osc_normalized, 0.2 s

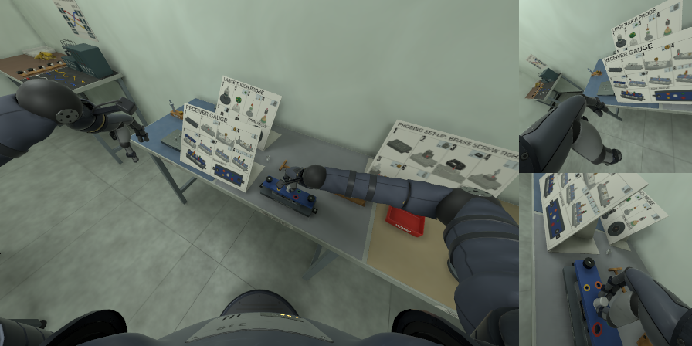R 548 -126 87, 2 0 -100, 97 25 2, 11, tips 15 32 124, 23 58 125, 6 59 125, -10 43 56, -22 42 51. L 518 360 333, 0 0 -100, -99 -17 0, 73, tips 15 -3 125, 24 -91 126, 6 -91 126, -10 -40 66, -21 -39 59. Base. Head 0 50. Camera 127 0 679, 64 0 -77, 0 -100 0

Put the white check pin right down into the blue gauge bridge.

[0.000, 0.000, 0.000, 0.000, 0.000, 0.000, 1.00, -0.007, -0.074, 0.026, 0.004, 0.031, 0.013, 0.001, 0.037, 0.018, 0.000, 0.000, 0.000, 0.000, 0.000, 0.000, 0.000, 0.000, 0.000, 0.000, 0.000, 0.000, -0.53, 0.000, 0.000, 0.000, 0.000, 0.000, 0.000, 0.000, 0.000, 0.000, 0.000, 0.000, 0.000, 0.000, 0.000, 0.000, 0.000, 0.000, 0.000, 0.000, 0.000]
